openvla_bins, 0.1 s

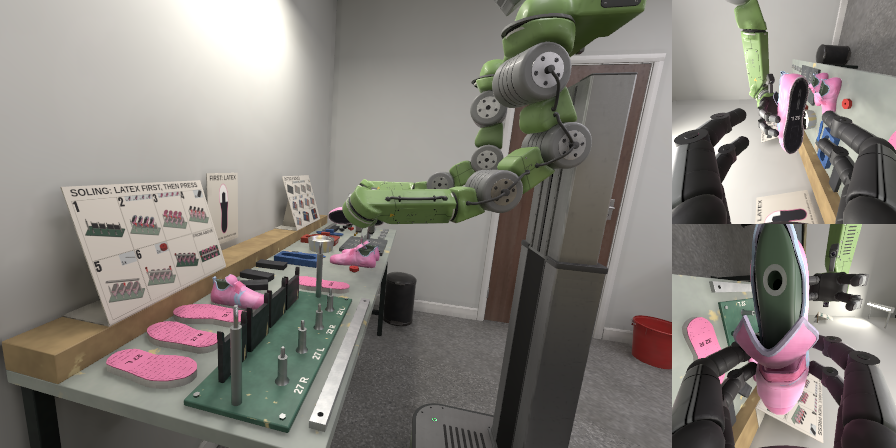R 63 -34 1096, -26 44 -86, -2 -89 -45, 48, tips 18 -32 146, 18 32 146, -18 35 146, -18 -40 147. L 96 -41 959, 14 -1 99, -7 100 2, 85, tips 18 50 147, 18 -50 147, -18 -50 147, -18 50 147. Base. Camera 1219, 5 -98 -18

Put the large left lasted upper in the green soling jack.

129 121 120 112 126 131 67 128 128 128 128 128 128 128 128 128 128 128 128 131 126 131 136 128 127 171 128 128 128 128 128 128 128 128 128 128 128 128 128 128 128
